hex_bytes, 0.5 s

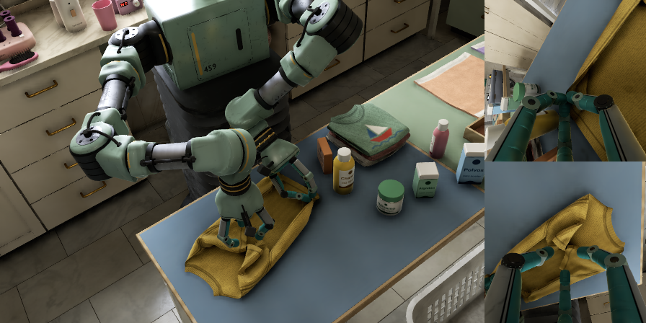R -94 804 607, 0 100 0, -96 0 26, 42, tips 0 -29 147, 25 15 146, -25 14 147. L 54 838 726, 57 62 -54, -82 39 -42, 0, tips 0 10 144, 5 -3 141, -5 -5 142. Base. Camera 1704, -9 70 71, 99 12 0

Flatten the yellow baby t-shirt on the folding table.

80F79D869800800800B4B800800800800800800800800800800800800800800800C81800800800800800800800800800800800800
